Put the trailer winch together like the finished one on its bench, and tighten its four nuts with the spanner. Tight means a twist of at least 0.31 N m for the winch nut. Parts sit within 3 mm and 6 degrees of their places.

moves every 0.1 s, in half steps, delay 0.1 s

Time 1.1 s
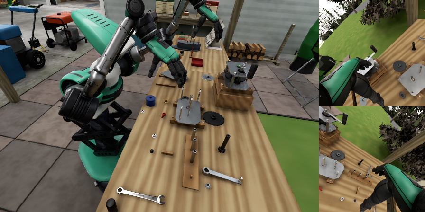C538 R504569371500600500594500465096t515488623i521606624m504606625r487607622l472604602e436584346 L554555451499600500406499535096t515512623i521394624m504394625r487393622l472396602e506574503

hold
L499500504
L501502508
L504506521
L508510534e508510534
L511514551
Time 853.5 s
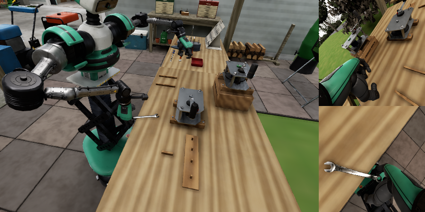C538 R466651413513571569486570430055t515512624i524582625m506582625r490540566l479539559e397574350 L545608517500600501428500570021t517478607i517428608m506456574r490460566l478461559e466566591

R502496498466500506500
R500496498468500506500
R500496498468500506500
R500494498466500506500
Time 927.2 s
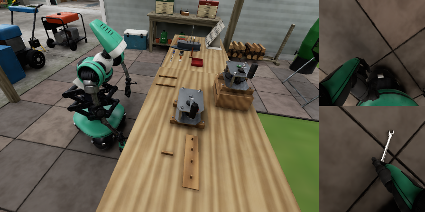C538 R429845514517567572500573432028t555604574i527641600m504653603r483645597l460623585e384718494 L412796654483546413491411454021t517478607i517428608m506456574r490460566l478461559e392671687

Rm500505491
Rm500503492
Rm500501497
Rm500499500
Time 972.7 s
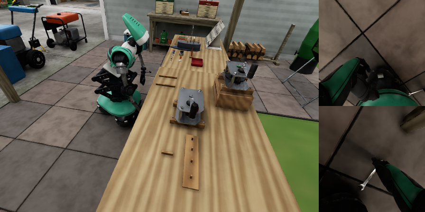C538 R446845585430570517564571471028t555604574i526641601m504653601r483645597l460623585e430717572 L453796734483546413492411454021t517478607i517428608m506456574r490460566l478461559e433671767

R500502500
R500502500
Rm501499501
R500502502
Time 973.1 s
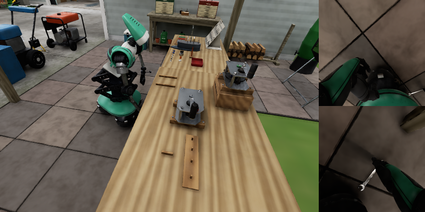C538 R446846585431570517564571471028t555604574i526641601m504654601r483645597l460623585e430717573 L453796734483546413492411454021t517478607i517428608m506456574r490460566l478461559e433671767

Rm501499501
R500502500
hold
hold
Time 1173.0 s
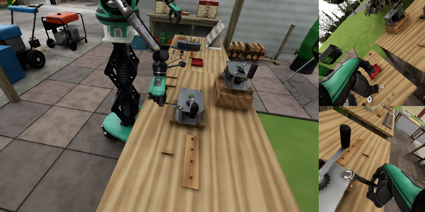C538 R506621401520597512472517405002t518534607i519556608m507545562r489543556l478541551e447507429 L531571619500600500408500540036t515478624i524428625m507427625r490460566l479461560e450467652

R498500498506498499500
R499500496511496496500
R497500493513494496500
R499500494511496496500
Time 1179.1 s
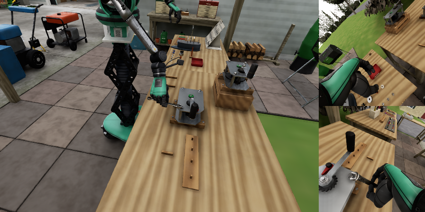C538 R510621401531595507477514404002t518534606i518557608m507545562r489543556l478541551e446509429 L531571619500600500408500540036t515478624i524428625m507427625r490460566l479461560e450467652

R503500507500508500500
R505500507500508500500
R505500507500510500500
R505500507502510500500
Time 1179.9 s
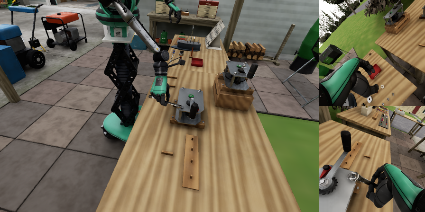C538 R511621403532595503465515407002t518534607i518556608m507545562r489543556l478541551e446511428 L531571619500600500408500540036t515478624i524428625m507427625r490460566l479461560e450467652

R505500507500510500500
R505500507500510500500
R505500505500510500500
R505500505500508500500
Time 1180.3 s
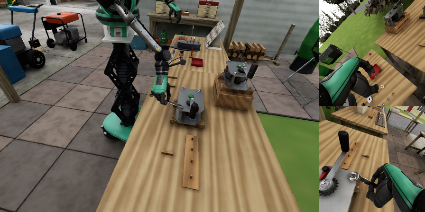C538 R511621404532595501460514410002t518534607i518556608m507545562r489543556l478541551e446513428 L531571619500600500408500540036t515478624i524428625m507427625r490460566l479461560e450467652

R505500507502508500500
R505500507502508500500
hold
hold
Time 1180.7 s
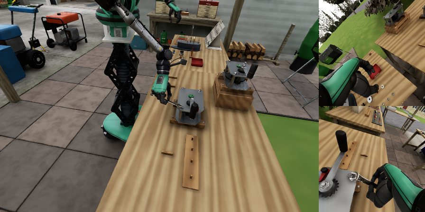C538 R512621405532595499455515412002t518534607i518556608m507545562r489543556l478541551e446514428 L531571619500600500408500540036t515478624i524428625m507427625r490460566l479461560e450467652

hold
hold
R502500500500502502500
R502500502500504502500
R504500503500506500500
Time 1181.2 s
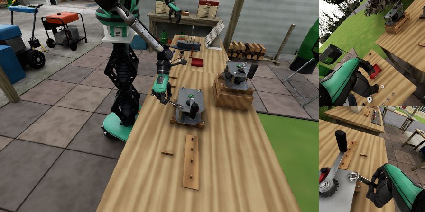C538 R512621406532595499453514413002t518534607i518556608m507545562r489543556l478541551e446515427 L531571619500600500408500540036t515478624i524428625m507427625r490460566l479461560e450467652

R505500505500508500500
R505500505500508500500
R505500505500508500500
R506498503500508500500t500506498i501494497
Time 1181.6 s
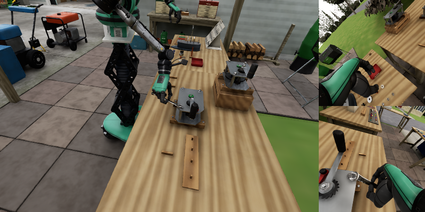C538 R512621406532595497449514415002t518534607i518556608m507545562r489543556l478541551e446517427 L531571619500600500408500540036t515478624i524428625m507427625r490460566l479461560e450467652

R505498505500508500500
R505500505500508500500
R505500505502508500500
R503500505502508500500
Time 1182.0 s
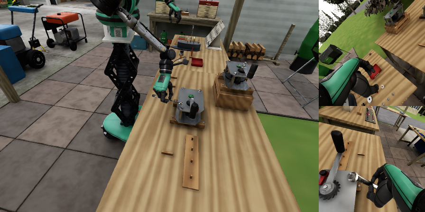C538 R513621407532595495444515419001t517533608i519555607m507545562r489543556l478541551e447519427 L531571619500600500408500540036t515478624i524428625m507427625r490460566l479461560e450467652

R503498505500508500500t502507495i501497498
R503500505500508502500
R504500503500508502500
R504500503500508500500
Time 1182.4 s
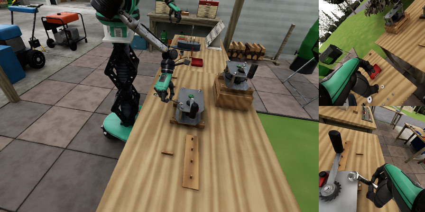C538 R514621408531595494440514422001t518534607i519555607m507545562r489543556l478541551e447521427 L531571619500600500408500540036t515478624i524428625m507427625r490460566l479461560e450467652

R506500503500508500500
R506498503500508500500
R504498503500508500500
R504498503500508500500
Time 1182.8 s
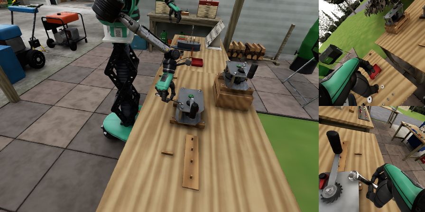C538 R515621408531595492435514425001t518534607i519555607m507545562r489543556l478541551e447524427 L531571619500600500408500540036t515478624i524428625m507427625r490460566l479461560e450467652

hold
R502500500
R502500500
hold
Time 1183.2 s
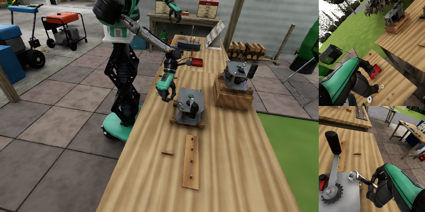C538 R515621409530595491433514427001t518534607i519555607m507545562r489543556l478541551e448526427 L531571619500600500408500540036t515478624i524428625m507427625r490460566l479461560e450467652

hold
Rt500507496i500497500
hold
hold
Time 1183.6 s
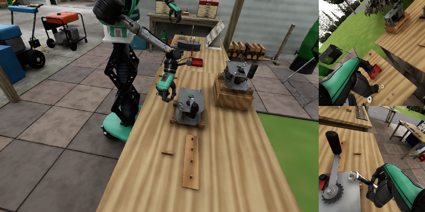C538 R515621409530595491433514427001t518534607i519555607m507545562r489543556l478541551e448526427 L531571619500600500408500540036t515478624i524428625m507427625r490460566l479461560e450467652

hold
hold
R498498500502500498500
R496498499506500499500
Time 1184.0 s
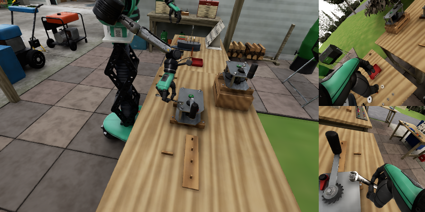C538 R515621409531595491433515427001t518534607i519556608m507545562r489543556l478541551e448526427 L531571619500600500408500540036t515478624i524428625m507427625r490460566l479461560e450467652

R496498499509498498500
R496496499511498498500
R494496499513498498500
R492496499513498498500
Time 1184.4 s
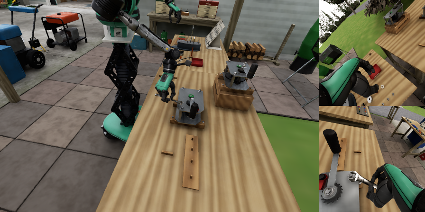C538 R515621409532595498434520428001t518534607i519556608m507545562r489543556l478541551e447523427 L531571619500600500408500540036t515478624i524428625m507427625r490460566l479461560e450467652

R494498499513498496500
R496498501515498497500
R496500499516498499500
R496502499514500499500
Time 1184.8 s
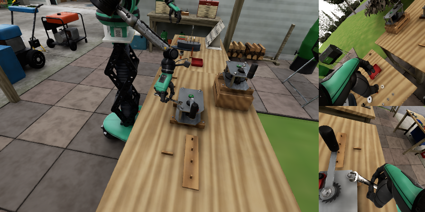C538 R514621409534594507436529429001t518534607i519556608m507545562r489543556l478541551e446518427 L531571619500600500408500540036t515478624i524428625m507427625r490460566l479461560e450467652

R498504500514500499500
R498506500514500499500
R498506498514500501500
R500504500510500500500
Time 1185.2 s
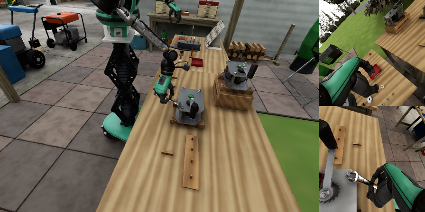C538 R513622409534592517436536432001t518534607i519556608m507545562r489543556l478541551e446517427 L531571619500600500408500540036t515478624i524428625m507427625r490460566l479461560e450467652

R502502500508500499500
hold
R500500500504500501500
hold
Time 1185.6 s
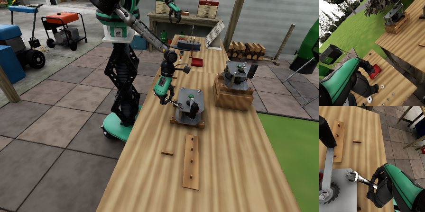C538 R513623409534591522436540435001t518534607i519556608m507545562r489543556l478541551e446518427 L531571619500600500408500540036t515478624i524428625m507427625r490460566l479461560e450467652

hold
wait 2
R498500502500502500500
R496498501
R494498501500502500500
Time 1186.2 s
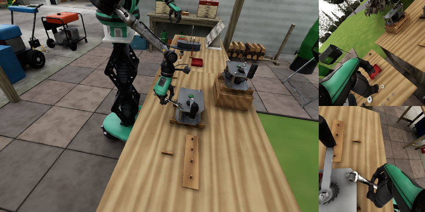C538 R513623409534591522435540435001t518534607i519556608m507545562r489543556l478541551e446518427 L531571619500600500408500540036t515478624i524428625m507427625r490460566l479461560e450467652

R496498501500502500500
R498500502502502502500
R500498500503502507500
R502498500503502507500
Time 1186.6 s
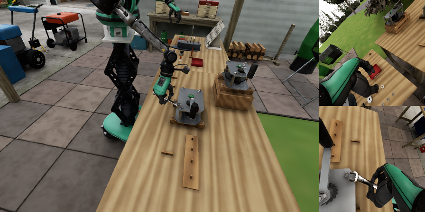C538 R512622410533592522433539437001t518534607i519556608m507545562r489543556l478541551e446518427 L531571619500600500408500540036t515478624i524428625m507427625r490460566l479461560e450467652

R502500500503502507500
R500500498505502507500
R502500500505502507500
hold
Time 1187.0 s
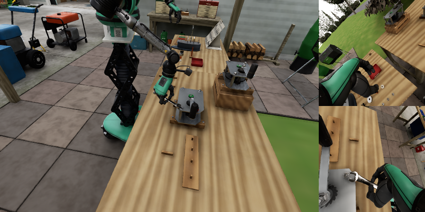C538 R512623410529592524431538438001t518534607i519556608m507545562r489543556l478541551e447521427 L531571619500600500408500540036t515478624i524428625m507427625r490460566l479461560e450467652

hold
hold
Rt502507495
R500498500500502500500
R502498498
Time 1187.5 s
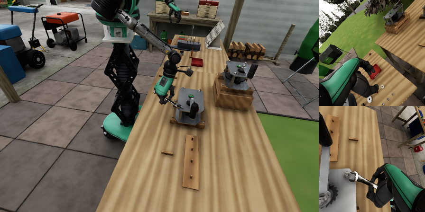C538 R513623410528593525430538439002t518534607i519556608m507545562r489543556l478541551e447522427 L531571619500600500408500540036t515478624i524428625m507427625r490460566l479461560e450467652

R504498499500502500500
R505498497
R505500497
R505500497t500506498i501494497
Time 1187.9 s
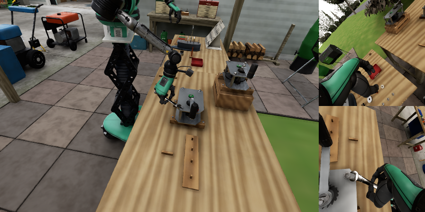C538 R513622409529593524430538440000t519538604i519554608m507545562r489543556l478541551e447523427 L531571619500600500408500540036t515478624i524428625m507427625r490460566l479461560e450467652

R504500499i501496498
R500500500t499501501
R498500502
Rt500502500i500497499
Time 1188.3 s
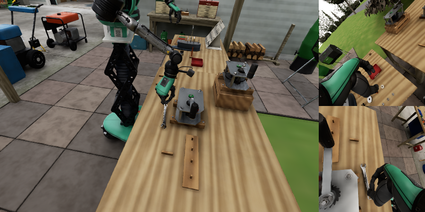C538 R514623409529593524430538440000t518540604i520551607m507545562r489543556l478541551e447524427 L531571619500600500408500540036t515478624i524428625m507427625r490460566l479461560e450467652

Ri500496498
Rt500503499
Rt500502500i501497499
R500498502498498502500t500503499i501496498m500500501
R502496502495496503500
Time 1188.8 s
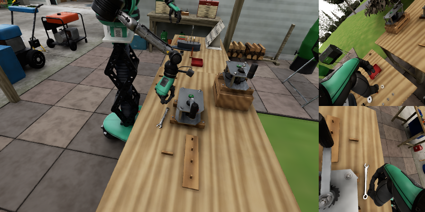C538 R514623409529593524430538440000t518540605i519551607m507545562r489543556l478541551e447523427 L531571619500600500408500540036t515478624i524428625m507427625r490460566l479461560e450467652

R503494505493490505500t500502499i500498498m500499502r500499502l501499501
R505492507490486508500t500500501i500502500m500499506r500500504l501498505
R506490511486480512500t499497501i499506500m500498508r501498507
R507488516483476515500t499498501i499504500m500500504r500499505l500499507
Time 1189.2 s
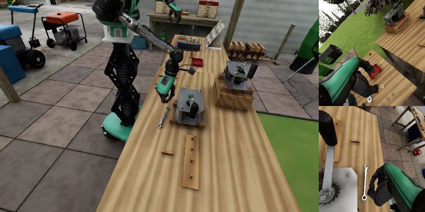C538 R514622410524595522432532434000t518540605i519552608m507544565r490542558l478540552e447525427 L531571619500600500408500540036t515478624i524428625m507427625r490460566l479461560e450467652

R507488516479472514500t499496501i499505500m500500506
R509486516479472514500m500499503r500500502
R509486516479472514500t500496500i499504500m500500503r500500502
R511488518481470513500i500502500r500500502
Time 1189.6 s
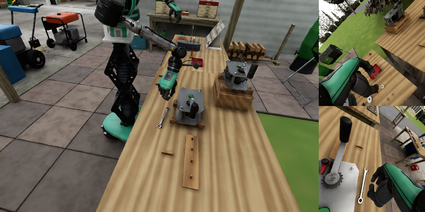C538 R515619412511599512444516419000t517536606i518558608m507543573r490541563l478539559e448529427 L531571619500600500408500540036t515478624i524428625m507427625r490460566l479461560e450467652

R514494525486468512500t501497500i500502500
R517496528488466508500t500497500i500502500r500499501
R522498533493464505500
R526500535496464501500t500498500i500502500r500499501
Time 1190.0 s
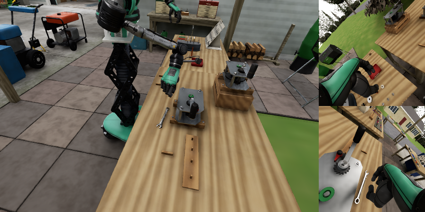C538 R517618417501600502463502407004t518533606i518561608m507544574r490541565l478539559e450534427 L531571619500600500408500540036t515478624i524428625m507427625r490460566l479461560e450467652

R528502538498462500500
R528504538500462500500t500498500i499502500
R528504538500462500500
R528502538500462498500t500498500i500502500
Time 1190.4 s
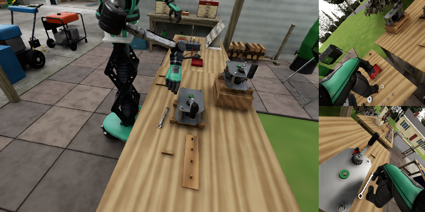C538 R523618425499600500492500400008t518530606i518563608m507544574r490540566l478539559e450537428 L531571619500600500408500540036t515478624i524428625m507427625r490460566l479461560e450467652

R528502538500460498500i500501500
R528504538500460500500i500502500
R528504538500462500500t500499501
R526502535500464500500
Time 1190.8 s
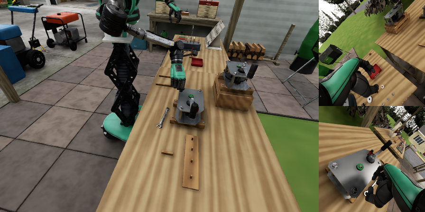C538 R528619432500600500517500401010t518529606i518565608m507544574r490540566l478539559e450538428 L531571619500600500408500540036t515478624i524428625m507427625r490460566l479461560e450467652

R523502531500468500500t500499500
R520502526502474498500
R513502517500482498500
R506500509500488500500
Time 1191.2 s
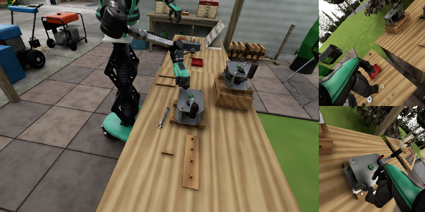C538 R534619439500600500540500409012t518528606i518566608m507544574r490540566l478539559e451540428 L531571619500600500408500540036t515478624i524428625m507427625r490460566l479461560e450467652

R503500507
hold
hold
hold
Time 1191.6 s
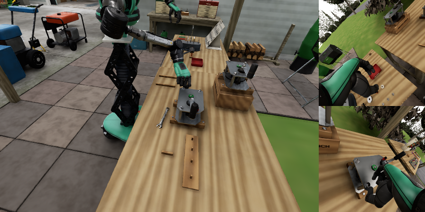C538 R534619440500600500544500410012t518528606i518566608m507544574r490540566l478539559e451540428 L531571619500600500408500540036t515478624i524428625m507427625r490460566l479461560e450467652

hold
R500502498
hold
R498506500
R498508500
R498510500
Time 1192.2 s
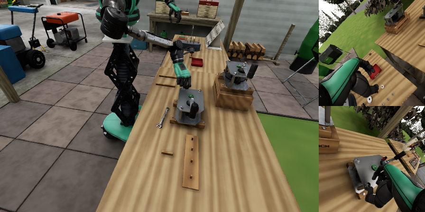C538 R534620440500600500544500410012t518528606i518566608m507544574r490540566l478539559e451540428 L531571619500600500408500540036t515478624i524428625m507427625r490460566l479461560e450467652

R500510500t500501500i500498500
R500512500t500504499i500496499m500500498r500501498l501500499
R500512500t500501500i500499500m499500500r500501500l501500500
R498508500
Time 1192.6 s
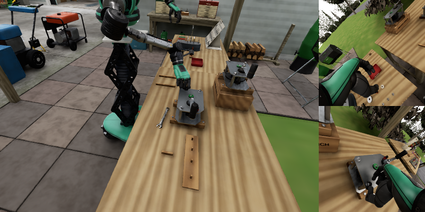C538 R534623439500600500544500410008t518530606i518564607m507544573r490541565l479539559e451542429 L531571619500600500408500540036t515478624i524428625m507427625r490460566l479461560e450467652

R500506500r500500501
R500504500m500500501
hold
hold
